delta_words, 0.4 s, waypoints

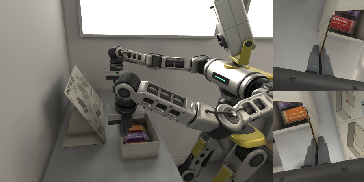R -88 379 848, 4 95 -30, -99 0 -15, 2. L -32 380 526, -6 95 30, 98 0 20, 2. Base. Camera 551, 1 39 92, 100 -3 0

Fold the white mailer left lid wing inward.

R right 18 down 1 tipnear 1 cw 15 tipleft 1 close 2 L right 16 down 1 away 6 ccw 15 tipleft 1 close 2 B500500500
